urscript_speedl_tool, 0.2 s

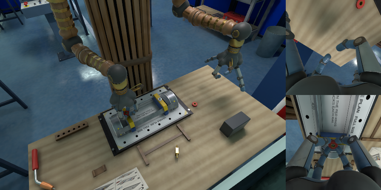R -137 701 492, -1 100 -1, -23 -1 -97, 27, tips 0 -24 178, 23 -1 178, 1 23 178, -24 -1 178. L 441 660 709, 0 100 0, -90 0 -43, 31, tips 0 26 162, 146 0 157, 0 -25 163, -145 0 158. Base. Camera 813, -5 75 66, 100 6 0

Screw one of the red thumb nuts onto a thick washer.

speedl(in_tool([0.004, 0.000, 0.000, 0.01, -0.04, 1.91]), a=5) # right
rq_move(239) # right
set_thumb([0.000, 0.000, 0.000]) # right
set_index([0.000, 0.000, 0.000]) # right
set_middle([0.000, 0.000, 0.000]) # right
set_ring([0.000, 0.000, 0.000]) # right
speedl(in_tool([0.000, 0.000, 0.000, 0.00, 0.00, 0.00]), a=5) # left
rq_move(214) # left
set_thumb([0.000, 0.000, 0.000]) # left
set_index([0.000, 0.000, 0.000]) # left
set_middle([0.000, 0.000, 0.000]) # left
set_ring([0.000, 0.000, 0.000]) # left
set_base([0.000, 0.000, 0.00])
